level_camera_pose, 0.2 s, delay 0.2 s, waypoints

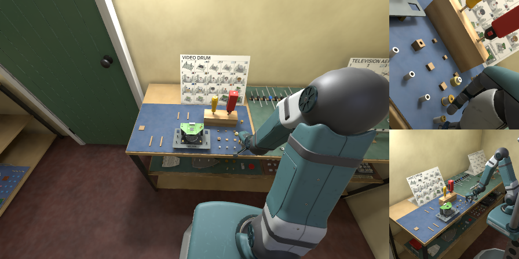R 253 696 418, 20 98 4, -10 -2 99, 6, tips 15 32 124, 16 62 125, 6 43 74. Base. Head 10 53. Camera 729, 0 80 60, 100 0 0
R563674354520598504490498599006t500500500i500500500m500500500 B500500500 E500500

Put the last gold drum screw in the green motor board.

R563676354520598504490498599005i500499500 E499500
